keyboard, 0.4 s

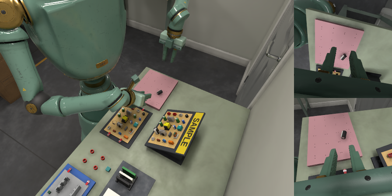R 3 688 561, 54 59 60, 82 -20 -54, 27. L 113 634 746, -10 98 -14, 86 2 -51, 30. Base. Camera 1585, 1 79 62, 100 -1 0

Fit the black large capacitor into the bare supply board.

R> d27 f13 w30 i9 e11 j2
